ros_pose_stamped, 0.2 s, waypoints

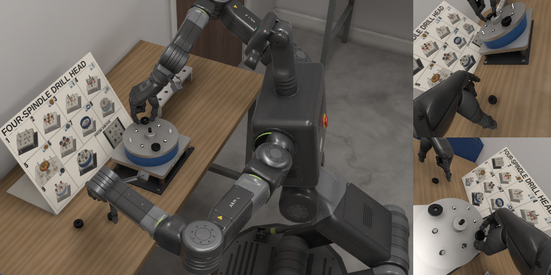R 473 16 131, 0 0 -100, 87 50 0, 17, tips 15 25 125, 15 68 126, 6 45 70, -10 40 62, -22 40 56. L 484 313 68, 0 0 -100, -53 85 0, 72, tips 15 12 123, 15 -106 124, 6 -44 74, -10 -40 66, -21 -39 60. Camera -45 1357 1391, 17 -71 -68, -97 -23 0
right_pose: {position: {x: 0.4726, y: 0.0157, z: 0.1308}, orientation: {x: -0.500, y: -0.866, z: -0.001, w: 0.003}}
right_gripper: {position: 0.0169}
right_thumb: {thumb_x: 0.0147, thumb_y: 0.0245, thumb_z: 0.1252}
right_index: {index_x: 0.0154, index_y: 0.0678, index_z: 0.1259}
right_middle: {middle_x: 0.0062, middle_y: 0.0451, middle_z: 0.0697}
right_ring: {ring_x: -0.0096, ring_y: 0.0405, ring_z: 0.0617}
right_little: {little_x: -0.0217, little_y: 0.0403, little_z: 0.0556}
left_pose: {position: {x: 0.4838, y: 0.3129, z: 0.0680}, orientation: {x: 0.277, y: -0.961, z: 0.001, w: 0.002}}
left_gripper: {position: 0.0720}
left_thumb: {thumb_x: 0.0148, thumb_y: 0.0119, thumb_z: 0.1228}
left_index: {index_x: 0.0153, index_y: -0.1061, index_z: 0.1235}
left_middle: {middle_x: 0.0059, middle_y: -0.0441, middle_z: 0.0743}
left_ring: {ring_x: -0.0097, ring_y: -0.0398, ring_z: 0.0663}
left_little: {little_x: -0.0209, little_y: -0.0394, little_z: 0.0597}

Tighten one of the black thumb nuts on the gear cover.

right_pose: {position: {x: 0.4728, y: 0.0154, z: 0.1306}, orientation: {x: -0.500, y: -0.866, z: -0.001, w: 0.003}}
right_gripper: {position: 0.0156}
right_thumb: {thumb_x: 0.0030, thumb_y: 0.0267, thumb_z: 0.1252}
right_index: {index_x: 0.0261, index_y: 0.0661, index_z: 0.1259}
right_middle: {middle_x: 0.0062, middle_y: 0.0450, middle_z: 0.0689}
right_ring: {ring_x: -0.0096, ring_y: 0.0409, ring_z: 0.0613}
right_little: {little_x: -0.0215, little_y: 0.0403, little_z: 0.0553}
left_pose: {position: {x: 0.4840, y: 0.3127, z: 0.0679}, orientation: {x: 0.277, y: -0.961, z: 0.001, w: 0.002}}
left_gripper: {position: 0.0719}
left_thumb: {thumb_x: 0.0149, thumb_y: 0.0120, thumb_z: 0.1228}
left_index: {index_x: 0.0155, index_y: -0.1057, index_z: 0.1236}
left_middle: {middle_x: 0.0059, middle_y: -0.0441, middle_z: 0.0742}
left_little: {little_x: -0.0207, little_y: -0.0394, little_z: 0.0598}
